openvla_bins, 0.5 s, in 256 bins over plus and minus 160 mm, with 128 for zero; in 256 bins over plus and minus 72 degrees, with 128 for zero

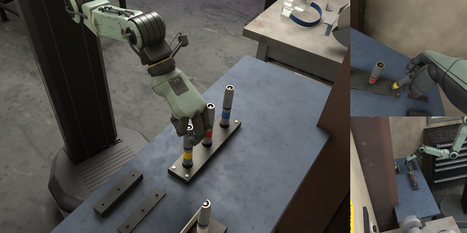R 32 35 837, 2 73 68, 62 53 -58, 30, tips 20 31 148, 32 80 150, 8 80 149, -13 51 70. Base. Camera 767, 0 -71 -70

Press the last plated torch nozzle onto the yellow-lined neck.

128 75 75 128 128 128 86 128 127 129 127 127 129 128 128 129 128 126 134 128 128 128
